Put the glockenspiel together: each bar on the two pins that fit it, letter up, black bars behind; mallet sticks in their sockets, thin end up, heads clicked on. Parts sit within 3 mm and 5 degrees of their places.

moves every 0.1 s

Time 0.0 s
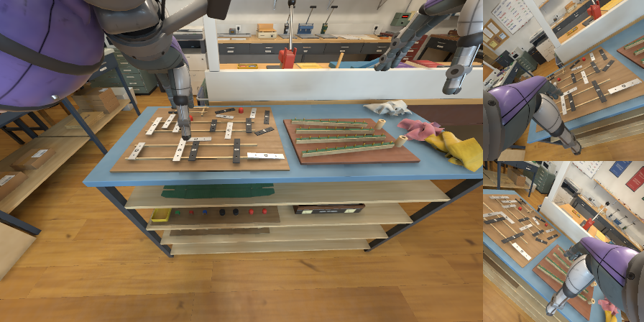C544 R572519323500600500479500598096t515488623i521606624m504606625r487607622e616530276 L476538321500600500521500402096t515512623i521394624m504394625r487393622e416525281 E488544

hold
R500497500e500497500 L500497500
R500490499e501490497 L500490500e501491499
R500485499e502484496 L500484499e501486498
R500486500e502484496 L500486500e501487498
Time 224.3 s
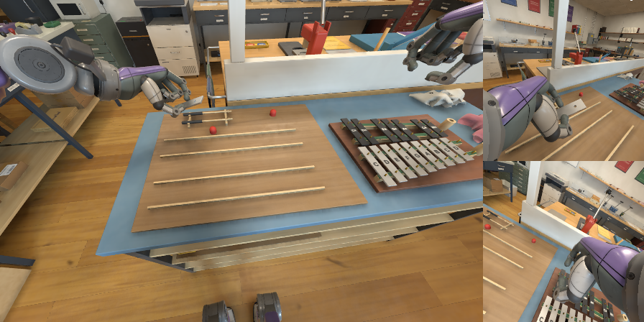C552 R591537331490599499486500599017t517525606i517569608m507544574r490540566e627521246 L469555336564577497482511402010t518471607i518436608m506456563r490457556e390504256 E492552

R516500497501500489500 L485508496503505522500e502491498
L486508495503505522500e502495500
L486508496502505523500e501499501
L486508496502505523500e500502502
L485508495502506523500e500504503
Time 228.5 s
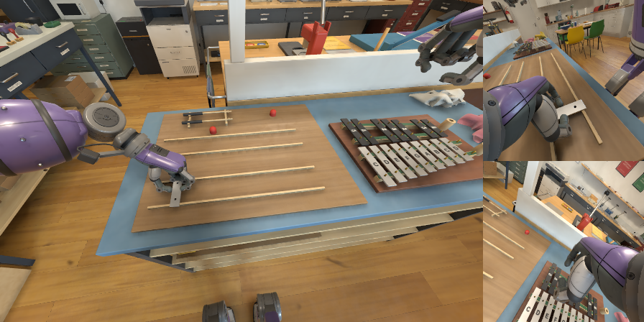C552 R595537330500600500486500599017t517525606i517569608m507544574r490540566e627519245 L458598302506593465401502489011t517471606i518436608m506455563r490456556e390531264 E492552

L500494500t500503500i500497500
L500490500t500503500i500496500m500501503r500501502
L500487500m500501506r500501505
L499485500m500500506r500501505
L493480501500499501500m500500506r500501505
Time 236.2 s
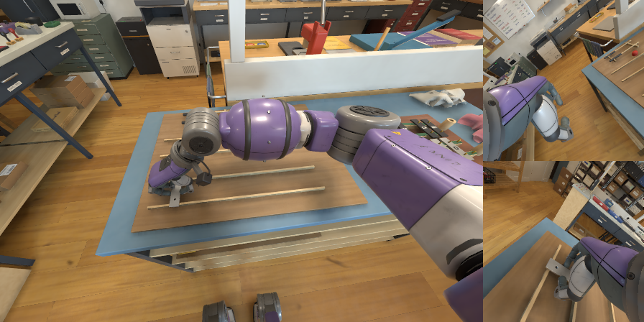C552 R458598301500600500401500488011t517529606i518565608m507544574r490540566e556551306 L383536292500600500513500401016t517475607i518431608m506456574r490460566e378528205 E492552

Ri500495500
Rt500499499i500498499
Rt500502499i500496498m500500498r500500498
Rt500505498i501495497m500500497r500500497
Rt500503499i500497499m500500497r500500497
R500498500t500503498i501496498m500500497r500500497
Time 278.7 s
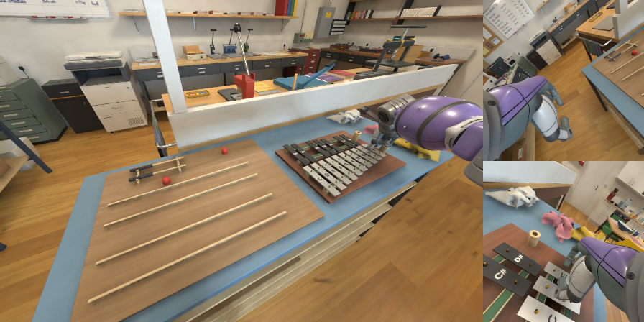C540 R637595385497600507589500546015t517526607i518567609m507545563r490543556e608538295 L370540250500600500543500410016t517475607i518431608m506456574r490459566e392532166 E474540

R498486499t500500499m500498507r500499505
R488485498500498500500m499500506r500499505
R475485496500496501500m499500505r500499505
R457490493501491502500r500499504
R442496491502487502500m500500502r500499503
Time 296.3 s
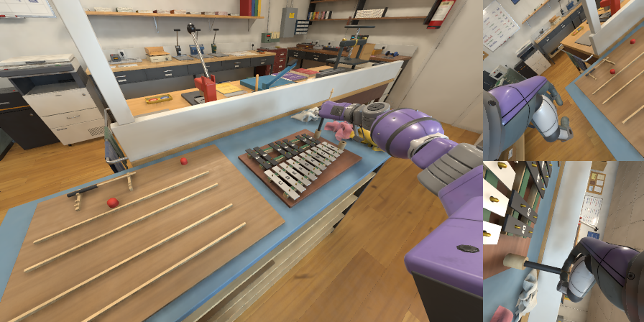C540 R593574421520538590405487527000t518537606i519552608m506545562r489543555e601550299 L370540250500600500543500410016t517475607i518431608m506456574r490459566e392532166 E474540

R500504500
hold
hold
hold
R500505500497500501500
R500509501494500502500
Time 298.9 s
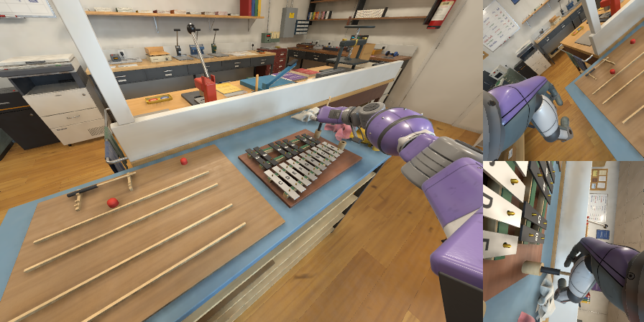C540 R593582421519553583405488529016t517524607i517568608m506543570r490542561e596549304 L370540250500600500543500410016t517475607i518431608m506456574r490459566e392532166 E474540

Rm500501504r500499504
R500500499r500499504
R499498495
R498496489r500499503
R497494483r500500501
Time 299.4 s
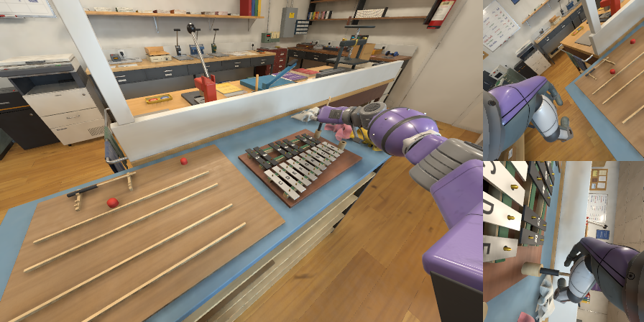C540 R592581418519553583405489529017t517525607i517569608m506544574r490540567e599549301 L370540250500600500543500410016t517475607i518431608m506456574r490459566e392532166 E474540

R495492477
R494489472r500500499
R493489471
R495493480
hold
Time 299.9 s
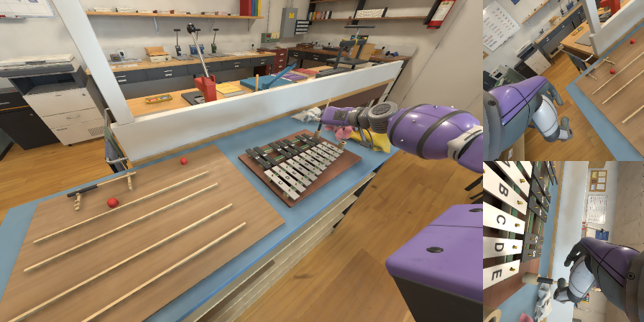C540 R590577406519553583405489529017t517525607i517569608m506544574r490540566e612539289 L370540250500600500543500410016t517475607i518431608m506456574r490459566e392532166 E474540

hold
R500500501
B500500501
B500501510
B500502527
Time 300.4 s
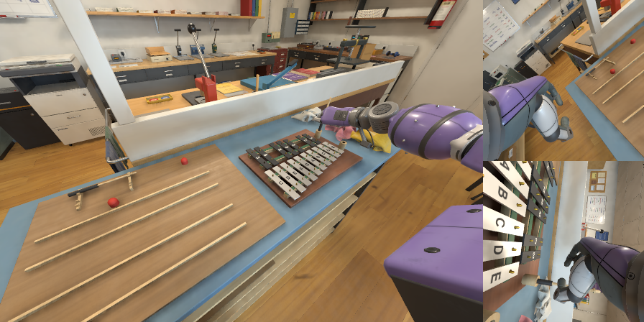C540 R589577406519553583405488529017t517525607i517569608m506544574r490540566e612539289 L370540250500600500543500410016t517475607i518431608m506456574r490459566e392532166 E474540

B499504546
B499505560
B499505565
B500505563
B500504552
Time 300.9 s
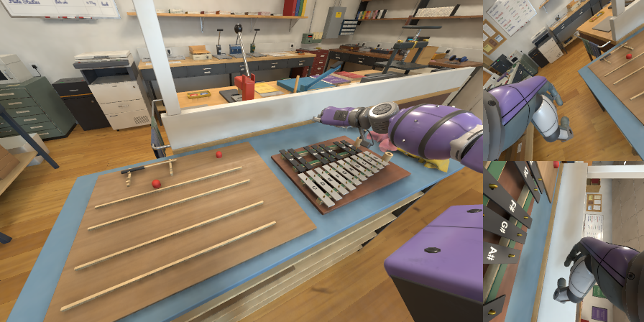C540 R589577406519553583405488529017t517525607i517569608m506544574r490540566e612539289 L370540250500600500543500410016t517475607i518431608m506456574r490459566e392532166 E474540

B500503535
B499501517
hold
hold
hold
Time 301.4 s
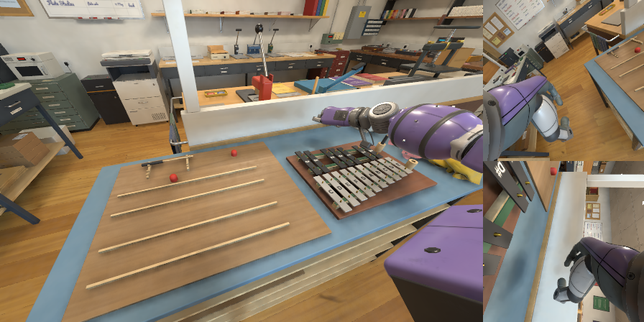C540 R589577406519553583405488529017t517525607i517569608m506544574r490540566e612539289 L370540250500600500543500410016t517475607i518431608m506456574r490459566e392532166 E474540

hold
hold
hold
hold
hold
R488494497498501502500t500501500i500499500
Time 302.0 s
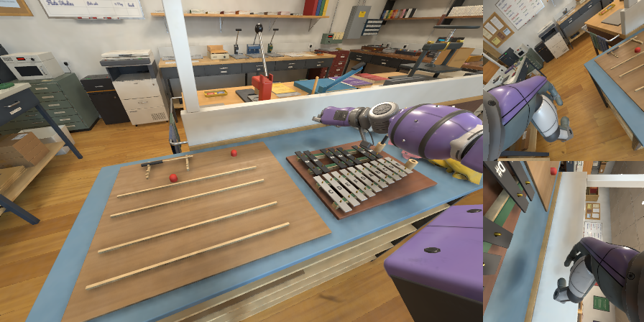C540 R589577406519553583405488529017t517525607i517569608m506544574r490540566e612539289 L370540250500600500543500410016t517475607i518431608m506456574r490459566e392532166 E474540

R475490495496503503500
R464492493494504505500
R460499492492505507500
R456503491491506508500
R451504490490507508500
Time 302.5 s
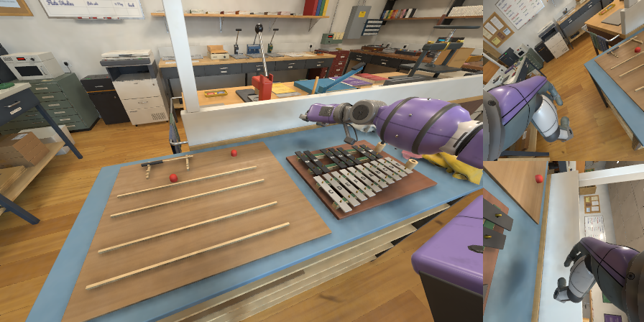C540 R573575402519563575409484537016t517525607i517568608m506544574r490540566e611538290 L370540250500600500543500410016t517475607i518431608m506456574r490459566e392532166 E474540

R443505488489507510500
R439504488489508510500
R434505487488509511500
R433505487487509511500
R432506486487509512500e468520525
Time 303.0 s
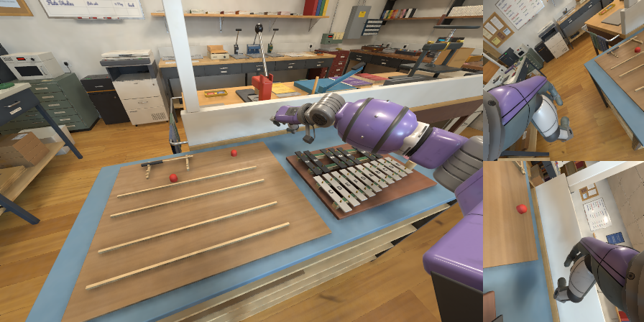C540 R541578395516580558418478553016t517525607i517568608m506544574r490540566e602546299 L370540250500600500543500410016t517475607i518431608m506456574r490459566e392532166 E474540

R431507486487509512500
R431507486487509511500
R432507486487508511500
R432506486487508511500
R432507486487509511500
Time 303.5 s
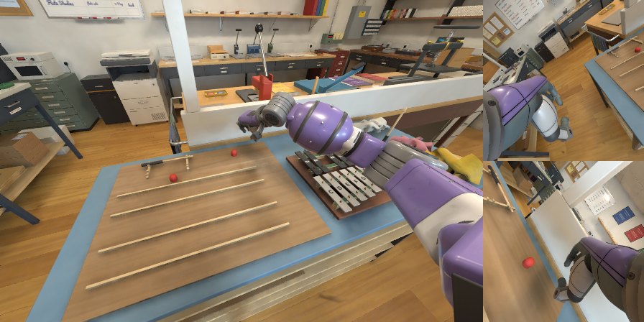C540 R506582388505593536433477570016t517525607i517568608m506544574r490540566e580556311 L370541250500600500543500410016t517475607i518431608m506456574r490459566e392532166 E474540

R431508486487509511500e447511516
R432507487488509511500
R432507486488508511500
R433507486488508511500
R433508486488509511500
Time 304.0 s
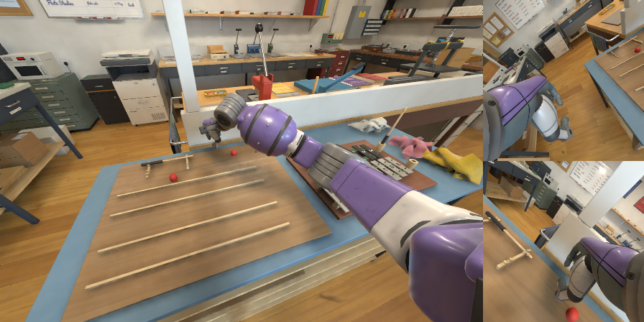C540 R471586380490599514448483584016t517525607i517568608m506544574r490540566e552561317 L370540250500600500543500410016t517475607i518431608m506456574r490459566e392532166 E474540

R431508486487509512500
R433508486487508511500e443496493
R434508486488508512500e444492491
R435509486488509512500
R444511488490508510500
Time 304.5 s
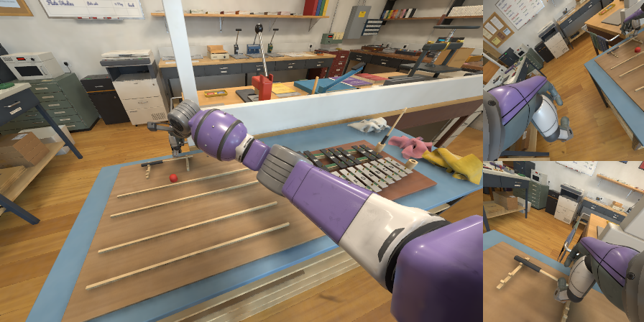C540 R439590373473596496463494593015t517525607i517568608m506544574r490540566e522559313 L370540250500600500543500410016t517475607i518431608m506456574r490459566e392532166 E474540

R457513491493506507500
R475511495496503504500
R490506499
hold
hold
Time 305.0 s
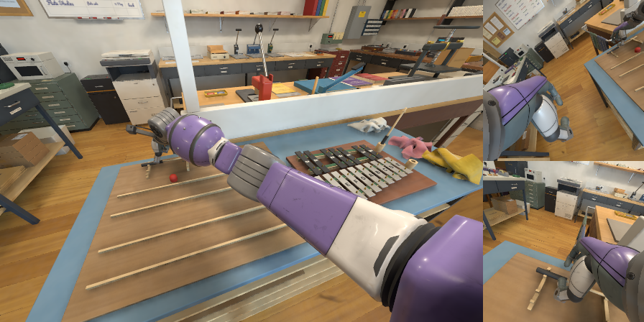C540 R422594369465593488470501595015t517525607i517568608m506544574r490540566e509556308 L370541250500600500543500410016t517475607i518431608m506456574r490459566e392532166 E474540

hold
hold
hold
R500500501
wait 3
R500509500500501500500
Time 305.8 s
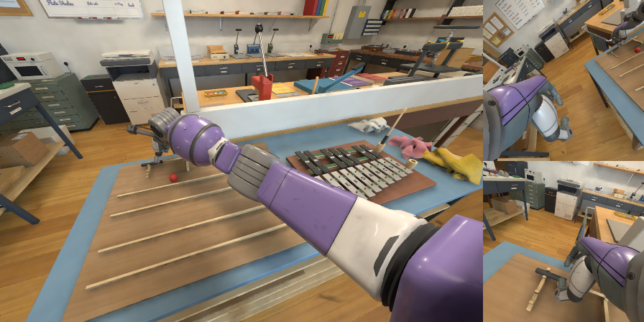C540 R423594369464593489470500595015t517525607i517568608m506544574r490540566e509556308 L370541250500600500543500410016t517475607i518431608m506456574r490459566e392532166 E474540

R499517500
R499519500
R499513500
R500511499e502501501
R500510499e502500502
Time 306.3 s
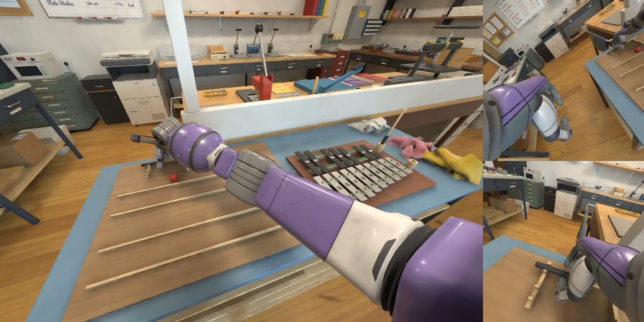C540 R422601369464593489470500596015t517525607i517568608m506544574r490540566e508558307 L370541250500600500543500410016t517475607i518431608m506456574r490459566e392532166 E474540

R501506501e501499501
hold
hold
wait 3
R499500499
hold
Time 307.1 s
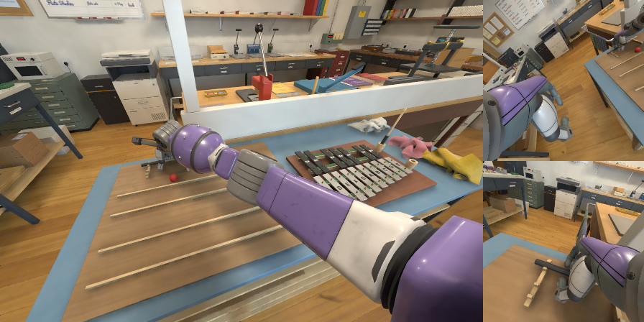C540 R422603369464593489471500596015t517525607i517568608m506544574r490540566e508557307 L370540250500600500543500410016t517475607i518431608m506456574r490459566e392532166 E474540

hold
hold
Rt500505500i500495500
hold
Ri500494500
Rt500502499i501494499
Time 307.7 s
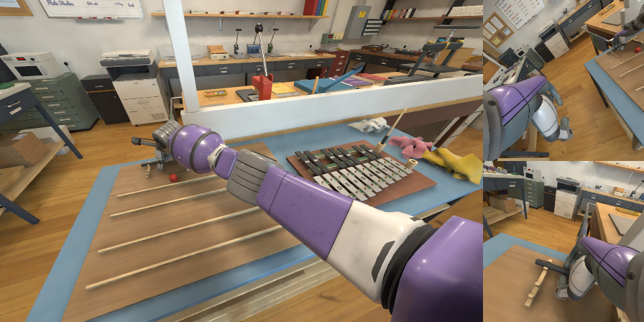C540 R422603369464593489471500596009t517529607i518564608m506544574r490540566e508557307 L370540250500600500543500410016t517475607i518431608m506456574r490459566e392532166 E474540

Rt500502499i501494499
Rt500502500i501495500
Rt500503500i500498500
Rt500504500i500501500
Rt500504500
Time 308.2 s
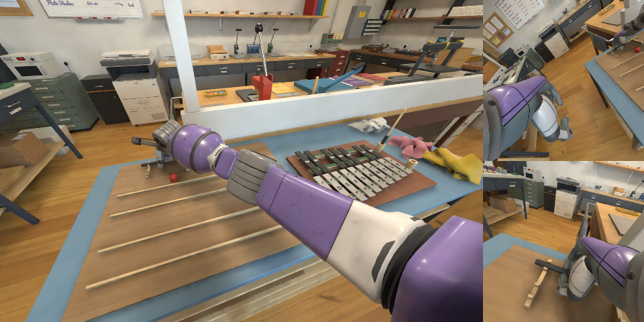C540 R422603369464593489471500596003t517534607i518558608m506544574r490540566e508557307 L370540250500600500543500410016t517475607i518431608m506456574r490459566e392532166 E474540

Rt500500499i500497499
Rt501501498i501493497m500500498r500500498
Rt501504497i501491496m500500497r500500497
R500496500t501506497m500500497r500500497
R500490499m500500497r500500497
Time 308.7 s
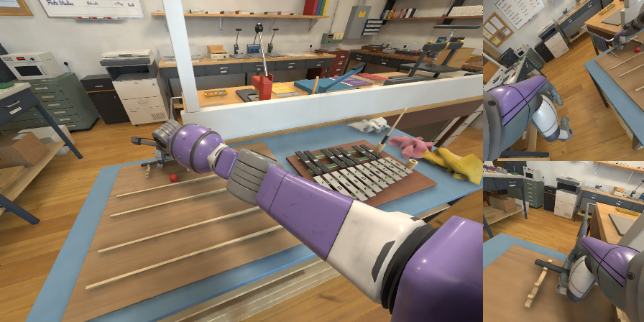C540 R422602369464593489470500596001t518534605i519556608m506544571r490540563e508557307 L370540250500600500543500410016t517475607i518431608m506456574r490459566e392532166 E474540

R500484499i501493497m500500497r500500497
R501481500m500500497r500500497
R500483501m500500497r500500497
R500491501m500500497r500501497
hold
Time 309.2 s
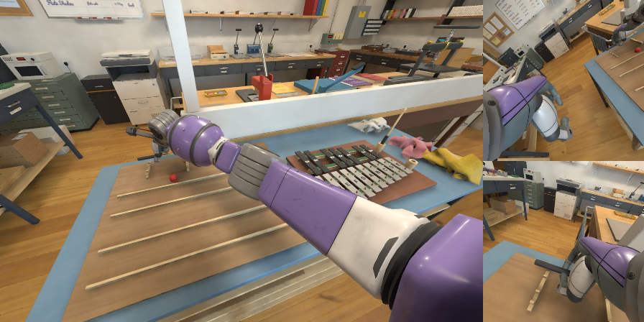C540 R422596369464593489471500596001t518535606i519556608m506544566r490541558e509555309 L370540250500600500543500410016t517475607i518431608m506456574r490459566e392532166 E474540

Rm500500497r500501498
hold
R500499500
R500496500m500501499r500501499
R500495500
hold
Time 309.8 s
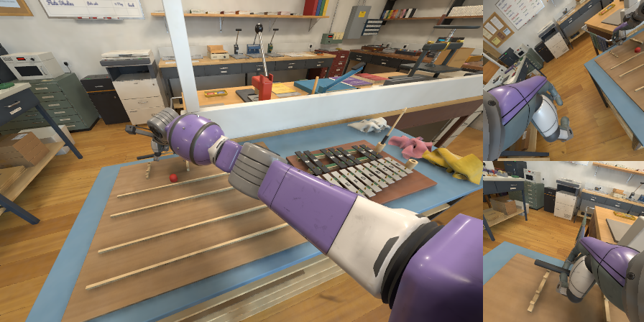C540 R422594369464593489470500596001t518535606i518556608m506545563r490542556e510555309 L370540250500600500543500410016t517475607i518431608m506456574r490459566e392532166 E474540

hold
hold
B500500496
B500500486
B500500471
B500500455
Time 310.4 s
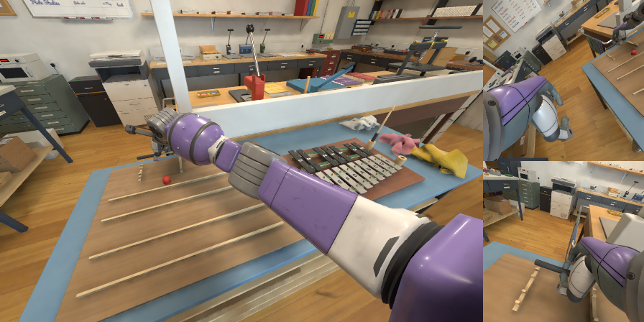C540 R422594369464593489471500596001t518535606i518556608m506545563r490542556e508555309 L370540250500600500543500410016t517475607i518431608m506456574r490459566e392532164 E474540

B500500442
B500500431
B500500427
B499500422
B499500426
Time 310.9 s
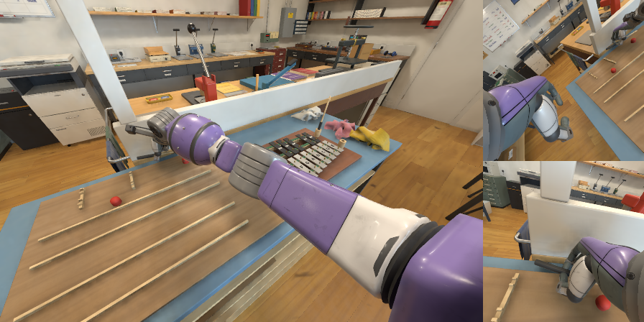C540 R422594369464593489471500596001t518535606i519556608m506545563r490542556e507555309 L370540250500600499543500410016t517475607i518431608m506456574r490459566e393532163 E474540

B500500430
B500500439
B500500449
B500500464
B500500480
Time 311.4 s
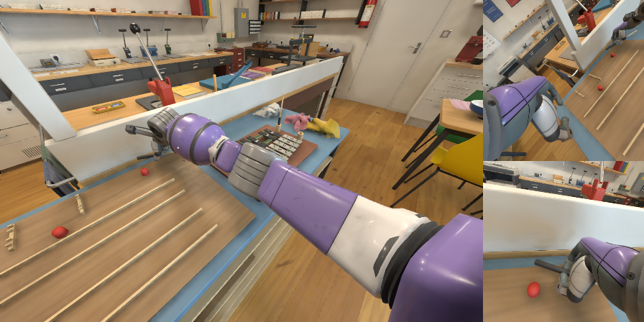C540 R422594369464593489470500596001t518535606i518556608m506545563r490542556e509555309 L370540250500600499543500410016t517475607i518431608m506456574r490459566e392532165 E474540

hold
Rt500505498i502493496r500501500
hold
hold
hold
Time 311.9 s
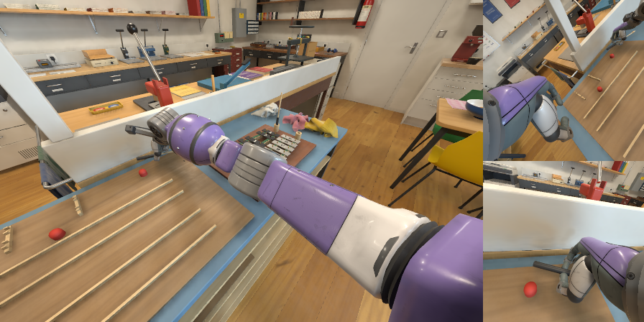C540 R422594369464593489471500596001t517535606i520556608m506545563r490543556e510555309 L370540250500600500543500410016t517475607i518431608m506456574r490459566e392532166 E474540

R510491503
R522483507502499499500
R539481512509493494500
R551485515517487488500
R560489518520486485500
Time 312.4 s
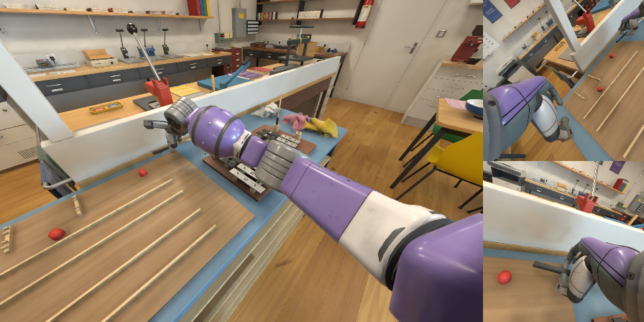C540 R439587375475597501459489591001t517535606i520556608m506545563r490543556e523557314 L370540250500600500543500410016t517475607i518431608m506456574r490459566e392532166 E474540

R563491519519486486500e558502513
R564493519517487487500e561499509
R565493519517487487500e560496506
R564493518517487487500
R566492519517487487500
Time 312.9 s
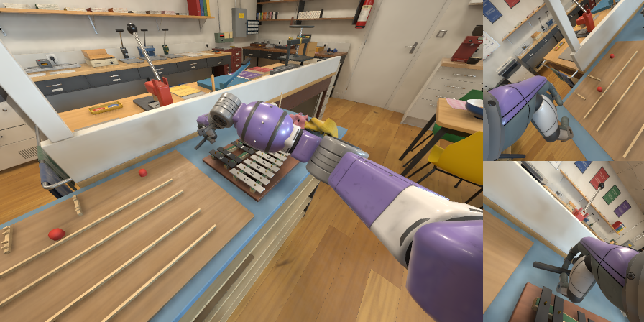C540 R473583385495596529436474572001t517535606i520556608m506545563r490543556e553557318 L370540250500600500543500410016t517475607i518431608m506456574r490459566e392532166 E474540

R566493519517487487500
R564494519517487488500
R565494519518487487500
R566494519517487487500e550484484
R566494519517487487500e547481482
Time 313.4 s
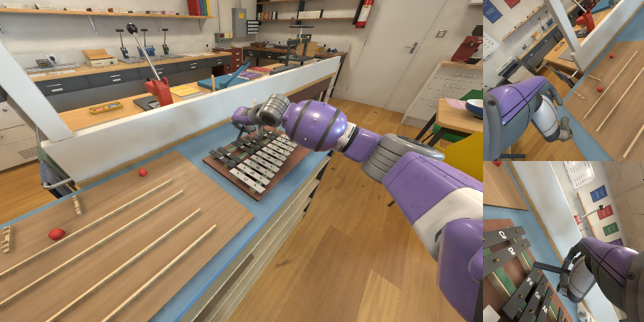C540 R507579396505582557416473547001t517535606i520556608m506545563r490543556e581552312 L370540250500600500543500410016t517475607i518431608m506456574r490459566e392532166 E474540

R566494519517487488500e543481480
R566495519518487488500e538482480
R563495519517487488500
R555496517515489489500
R547495515513491491500
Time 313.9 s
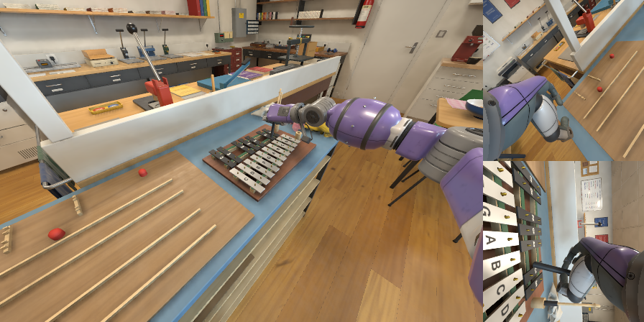C540 R536576405505563577405480522001t517535606i520556608m506545563r490543556e598543303 L370540250500600500543500410016t517475607i518431608m506456574r490459566e392532166 E474540

R540497512511493492500
R539498512511492492500t502505498i500493496
R539498512512491491500e503519492
R540498512514490490500
R539501511512492492500
